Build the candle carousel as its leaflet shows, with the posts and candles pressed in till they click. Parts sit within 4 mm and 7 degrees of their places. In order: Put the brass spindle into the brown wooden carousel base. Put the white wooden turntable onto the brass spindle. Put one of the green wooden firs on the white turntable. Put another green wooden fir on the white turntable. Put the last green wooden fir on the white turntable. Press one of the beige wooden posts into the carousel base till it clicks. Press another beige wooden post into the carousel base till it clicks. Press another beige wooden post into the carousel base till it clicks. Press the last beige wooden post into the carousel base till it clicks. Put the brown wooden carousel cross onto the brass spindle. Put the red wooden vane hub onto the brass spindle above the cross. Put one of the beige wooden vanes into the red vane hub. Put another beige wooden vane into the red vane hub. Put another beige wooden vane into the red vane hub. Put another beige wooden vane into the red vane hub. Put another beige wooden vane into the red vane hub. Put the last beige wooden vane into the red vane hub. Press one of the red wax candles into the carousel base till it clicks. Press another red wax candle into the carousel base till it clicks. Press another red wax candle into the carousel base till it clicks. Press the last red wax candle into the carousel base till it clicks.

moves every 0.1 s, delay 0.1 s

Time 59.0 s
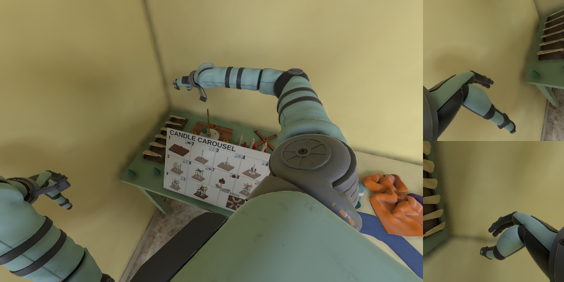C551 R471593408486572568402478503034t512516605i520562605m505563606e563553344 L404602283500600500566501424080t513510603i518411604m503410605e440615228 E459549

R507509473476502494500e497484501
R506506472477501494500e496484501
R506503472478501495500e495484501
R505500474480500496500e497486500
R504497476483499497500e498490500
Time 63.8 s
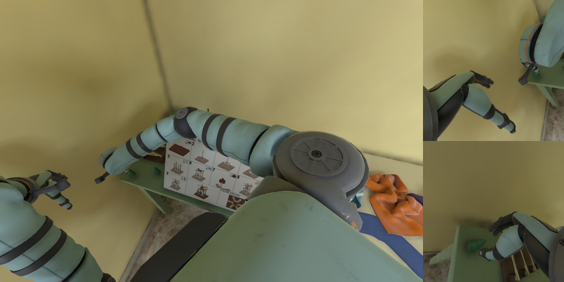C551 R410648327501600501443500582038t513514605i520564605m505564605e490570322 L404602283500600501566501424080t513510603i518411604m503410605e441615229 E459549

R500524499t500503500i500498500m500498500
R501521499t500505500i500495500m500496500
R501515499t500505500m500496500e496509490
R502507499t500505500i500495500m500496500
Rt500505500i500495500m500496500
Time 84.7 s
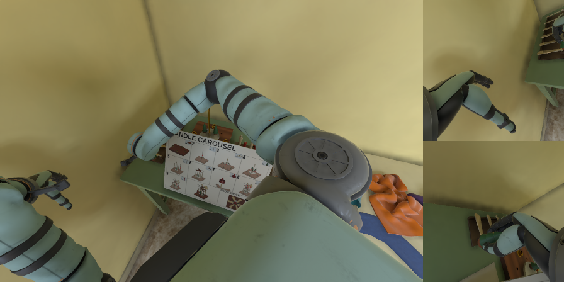C551 R440632336500600501462499592017t513525604i520555606m505555605e511552340 L404602283500600501565501424080t513510603i518411604m503410605e441615229 E459549

R507464535500489500500
R513472540501488500500
R518480542501487500500
R524488542501485500500
R529495540501484500500
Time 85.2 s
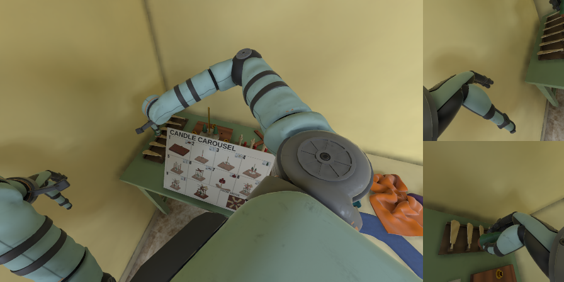C551 R447614358499600502441498581017t513525604i520555606m505555605e528542346 L404602283500600501565501424080t513510603i518411604m503410605e441615229 E459549

R535503535501484500500e539498502
R539507529501484500500
R543510521501485500500
R545512513500488500500
R547514506500492500500
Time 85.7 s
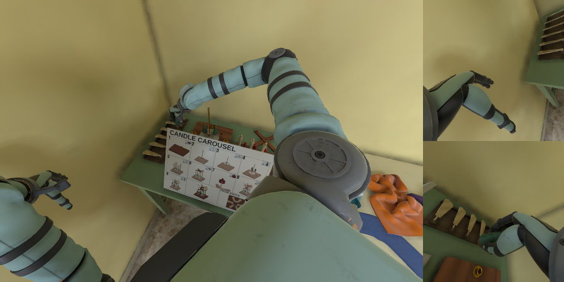C551 R468618375499600504420497560017t513525604i520555606m505555605e550541347 L404602283500600500566500424080t513510603i518411604m503410605e440615228 E459549

R549517501500496500500
R548521499
R544524498
R537525498500500500500
R529524500
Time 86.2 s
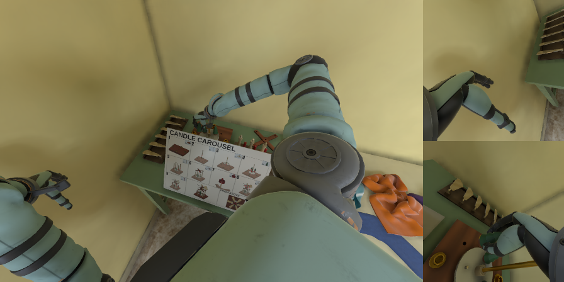C551 R493630376498600503417497555017t513525604i520555606m505555605e569543342 L404602283500600500565501424080t513510603i518411604m503410605e440615228 E459549

R520519502
R512514502
R506507500
hold
hold
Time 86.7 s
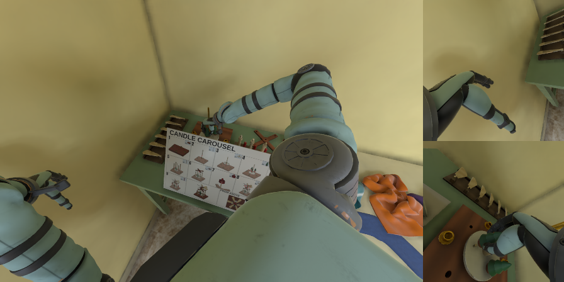C551 R501638377498600503417497555017t513525604i520555606m505555605e573547341 L404602283500600500566501424080t513510603i518411604m503410605e440615228 E459549

hold
Rt499503499m500498499
hold
R499498498
hold
hold
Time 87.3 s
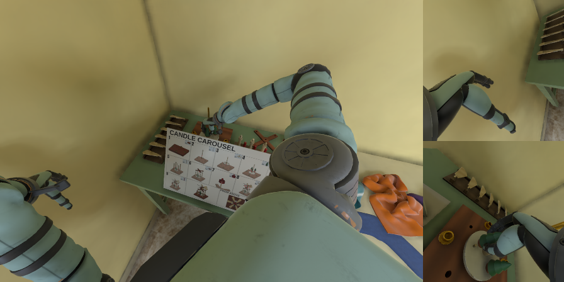C551 R501638377498600503417497555017t512525604i520554605m505555605e573547341 L404602283500600500566501424080t513510603i518411604m503410605e440615228 E459549

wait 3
Rt501503500
hold
hold
R499501499499500499500
R498504499498500498500
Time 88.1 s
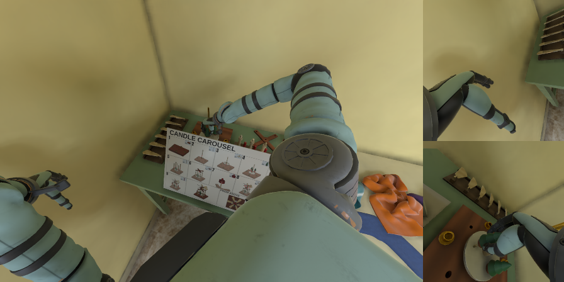C551 R501638377498600503417497555018t512524605i520554605m505554605e573547341 L404602283500600500566501424080t513510603i518411604m503410605e440615228 E459549

R498507498499500498500
R499508497500500498500
R500507498500500499500
R500505499
R500505498
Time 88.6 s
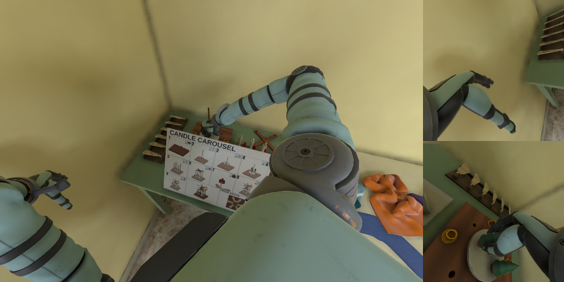C551 R501642377501600501417500555018t512524605i520554605m505555605e570549342 L404602283500600500566500424080t513510603i518411604m503410605e440615228 E459549

R499505498
R499505499
R500505498
R500503498
hold
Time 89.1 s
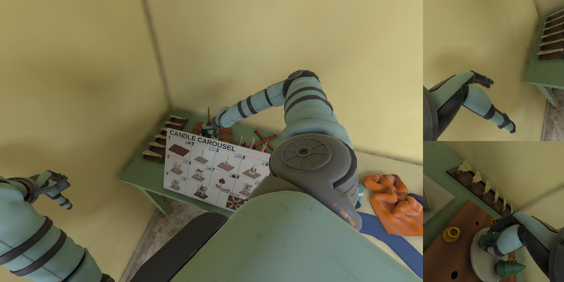C551 R500646377501600501417500555018t512524605i520554605m505554605e569552342 L404602283500600500566501424080t513510603i518411604m503410605e440615228 E459549

hold
hold
hold
Rt501502500i500499500m500499500
Rt499500500i500500501m500500501
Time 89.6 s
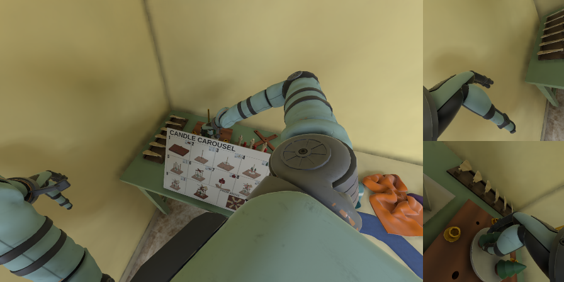C551 R500647377501600501417500555018t513524605i520554605m505554605e569553342 L404602283500600500566501424080t513510603i518411604m503410605e440615228 E459549

Rt500499500i500501500m500501500
Rt500498500i500502500m500502500
Rt500497499i500502499m500503499
Rt500497500i500503500m500504500
R500498498t500493500i500506500m500507500
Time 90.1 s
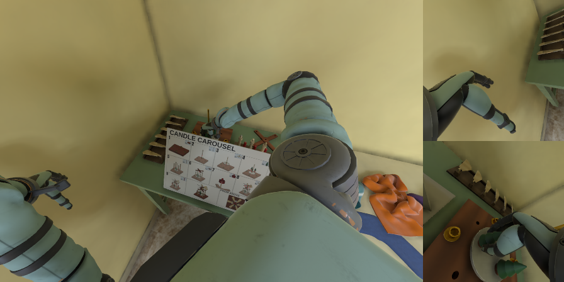C551 R500647377501600501417500555022t512522605i520556606m505556605e569553342 L404602283500600500566501424080t513510603i518411604m503410605e440615228 E459549

Rm500505500
Rt500496500m500503500
hold
hold
hold
R499494498
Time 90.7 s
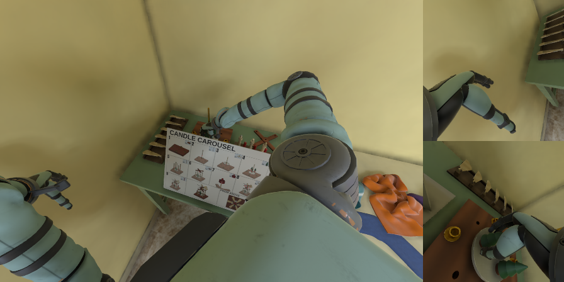C551 R500647376501600501417500555034t512516605i520562606m505562605e569553342 L404602283500600500566501424080t513510603i518411604m503410605e440615228 E459549

R498488496
R497481493
R495474491e503481499
R495473491
R496475492
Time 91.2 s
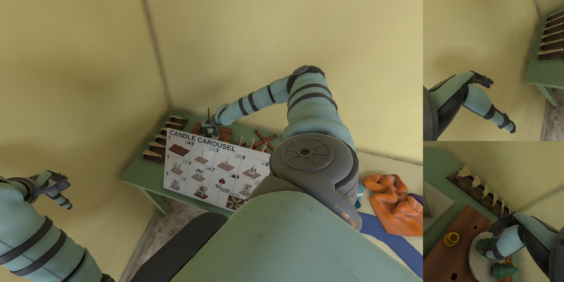C551 R499639374501600502417500555034t512516605i520562606m505562605e571548342 L404602283500600500566501424080t513510603i518411604m503410605e440615228 E459549

R497482494
hold
hold
hold
hold
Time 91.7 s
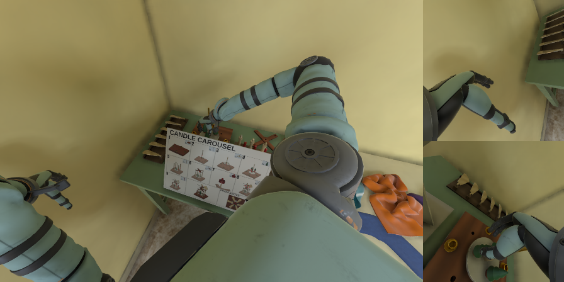C551 R498632373501600501417500555034t512516605i520562606m505562605e572543341 L404602283500600500566501424080t513510603i518411604m503410605e440615228 E459549

hold
R499498498e502504499
Re505511498
Re510518496
Re512519495
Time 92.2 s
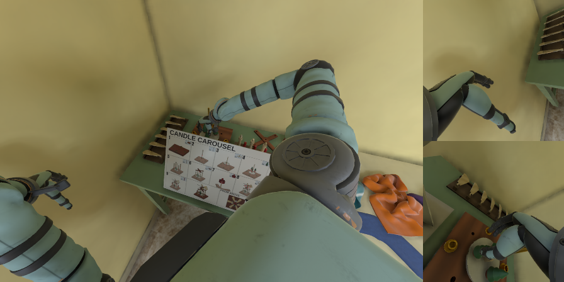C551 R497632372501600501417500555034t512516605i520562606m505562605e574545341 L404602283500600500566501424080t513510603i518411604m503410605e440615228 E459549

Re510521495
Re510523494
Re510524493
Re510525492
Re508529491
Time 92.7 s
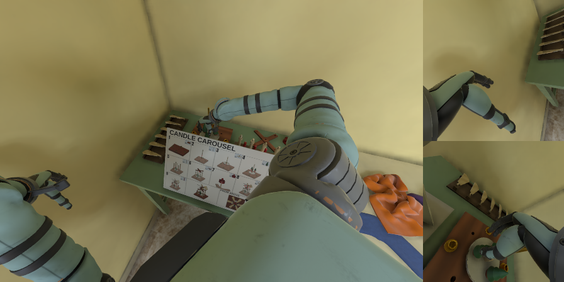C551 R498632372501600501417500555034t512516605i520562606m505562605e580556337 L404602283500600500565500424080t513510603i518411604m503410605e440615228 E459549

Re507532489
Re505535488
Re503538486
R499498499e499542484
Re497532487
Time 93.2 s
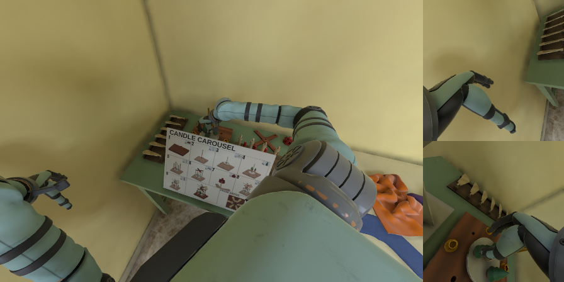C551 R498632372501600501417500555034t512516605i520562606m505562605e583574331 L404602283500600500565500424080t513510603i518411604m503410605e440615229 E459549

R500498499
hold
hold
R503488495500498500500t500502500i500498500m500498501
R509478492500496500500
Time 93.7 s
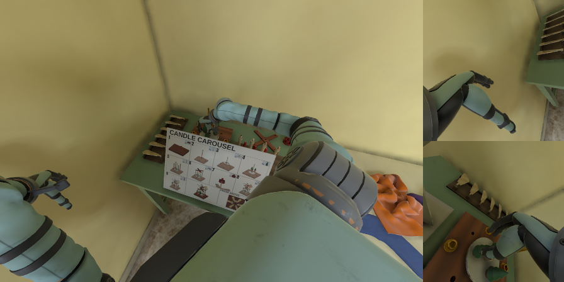C551 R498632372501600501416500555034t512516605i520562606m505562605e583582328 L404602283500600500566501424080t513510603i518411604m503410605e440615229 E459549

R517471490500492500500m500499500
R524467489500489500500
R532467488500486500500e529462489
R539469486499484500500e530463483
R542473485499483500500e528467479
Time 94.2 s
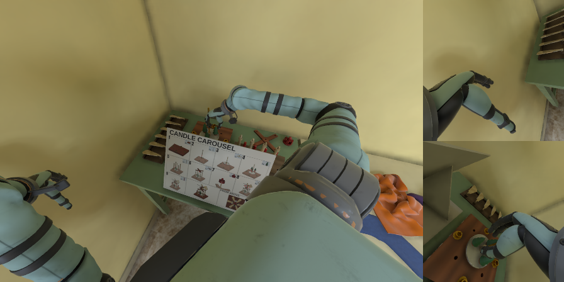C551 R509618368501600502409500540031t512518605i520560606m505561605e595566325 L404602283500600500565501424080t513510603i518411604m503410605e440615228 E459549

R543477485499482500500e526479475
R544480483499482500500e524494472 Le500499500
R545484481499483500500
R545492479499484499500
R543498478499485499500
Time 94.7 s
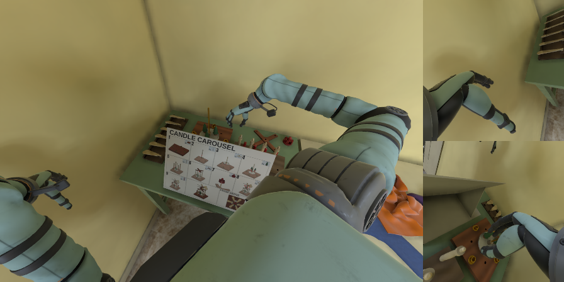C551 R535606358499600502400499506030t512518605i520560606m505561605e609558310 L404602283500600500566500424080t513510603i518411604m503410605e440615229 E459549

R536505478499487499500
R528510480499490499500
R520511484
R513510489
R506506494
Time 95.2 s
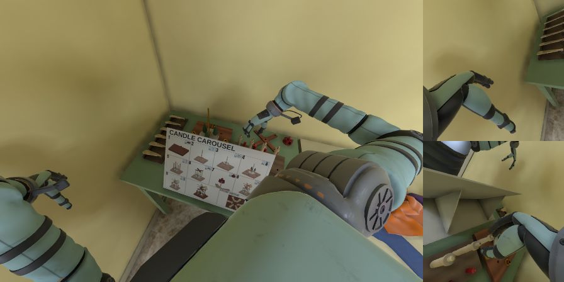C551 R550610348499600501401499489030t512518605i520560606m505561605e616564296 L404602283500600500566501424080t513510603i518411604m503410605e439615229 E459549

R502501497500499500500
hold
hold
hold
R500506500
R501515500
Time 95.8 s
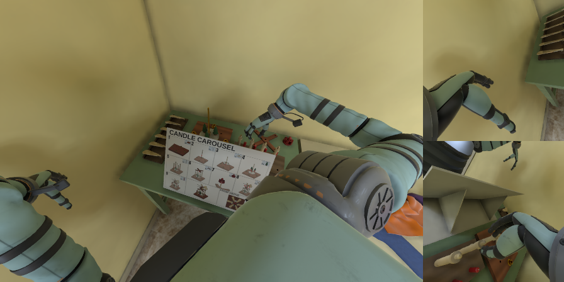C551 R552611347499600501401499488030t512518605i520560606m505561605e616565294 L404602283500600500566501424080t513510603i518411604m503410605e439615229 E459549

R501521499
R499523498t500503500i500496500m500497500
R498519498t500506500i500494500m500495500
R499514499i500494500
R499507499t500505500i500494500m500495500
